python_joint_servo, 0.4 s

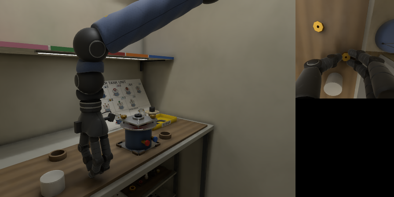R joints 103 7 -126 86 -56 15 -11, 818 56 46, 0 1 -100, -100 0 0, 12, tips 0 -18 176, 15 18 178, -15 16 178. Torso joints 724. Base. Camera 369 310 344, 66 -73 -17, -74 -67 1
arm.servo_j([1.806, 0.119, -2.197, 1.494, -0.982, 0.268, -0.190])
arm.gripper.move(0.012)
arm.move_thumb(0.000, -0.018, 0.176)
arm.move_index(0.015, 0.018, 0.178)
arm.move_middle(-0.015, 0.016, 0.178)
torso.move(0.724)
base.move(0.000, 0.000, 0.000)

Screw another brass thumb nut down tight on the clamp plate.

arm.servo_j([1.956, 0.112, -2.258, 1.556, -0.927, 0.379, -0.677])
arm.gripper.move(0.000)
arm.move_thumb(0.000, 0.000, 0.168)
arm.move_index(0.015, 0.004, 0.173)
arm.move_middle(-0.015, 0.001, 0.172)
